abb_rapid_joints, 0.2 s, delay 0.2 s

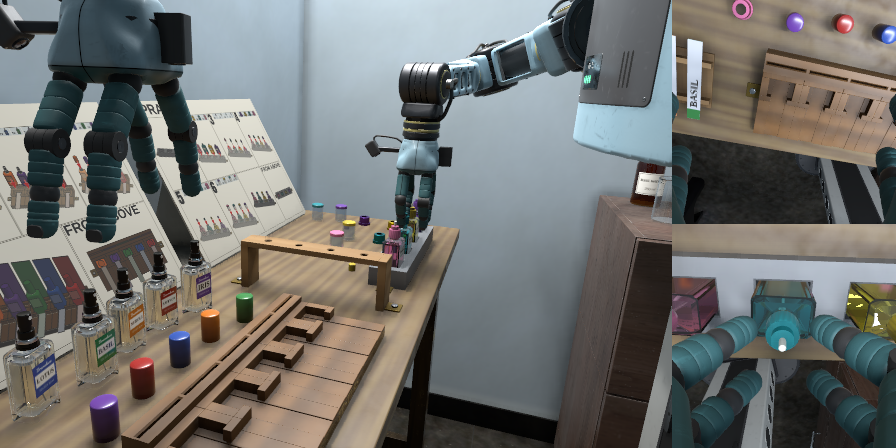R joints 60 72 -78 139 -109 86 -14, 313 -222 91, 0 0 -100, -16 -99 0, 28, tips 18 -22 131, 19 22 131, -19 22 131, -19 -22 131. L joints 89 49 -81 83 -91 98 -57, 538 284 220, 0 0 -100, 0 -100 0, 112, tips 19 66 131, 19 -66 131, -19 -66 131, -19 66 131. Torso joints 687. Base. Camera 349 613 301, 11 -96 -27, -99 -13 4
T_ROB_R: MoveAbsJ [59.6,72.5,-78.3,139.4,-109.2,85.5,-14.0], vmax, fine, tool0;
T_ROB_R: g_MoveTo 28.1;
T_ROB_R: Set_thumb [18.3,-22.1,130.9];
T_ROB_R: Set_index [18.6,22.2,131.0];
T_ROB_R: Set_middle [-18.6,21.7,131.1];
T_ROB_R: Set_ring [-18.6,-21.7,131.3];
T_ROB_L: MoveAbsJ [89.5,49.4,-81.0,83.0,-91.4,98.5,-56.5], vmax, fine, tool0;
T_ROB_L: g_MoveTo 111.7;
T_ROB_L: Set_thumb [18.6,66.1,131.0];
T_ROB_L: Set_index [18.6,-66.1,131.0];
T_ROB_L: Set_middle [-18.6,-66.1,131.0];
T_ROB_L: Set_ring [-18.6,66.1,131.0];
Set_torso [686.8];
Set_base [0.0,0.0,0.0];

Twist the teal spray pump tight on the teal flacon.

T_ROB_R: MoveAbsJ [61.0,75.6,-79.5,138.3,-108.0,83.7,-76.3], vmax, fine, tool0;
T_ROB_R: g_MoveTo 27.8;
T_ROB_R: Set_thumb [18.3,-22.3,130.9];
T_ROB_R: Set_index [18.6,22.2,131.2];
T_ROB_R: Set_middle [-18.6,21.6,131.0];
T_ROB_R: Set_ring [-18.6,-21.2,131.1];
T_ROB_L: MoveAbsJ [89.4,49.4,-81.1,83.0,-91.5,98.4,-56.5], vmax, fine, tool0;
Set_base [-0.1,0.0,0.0];
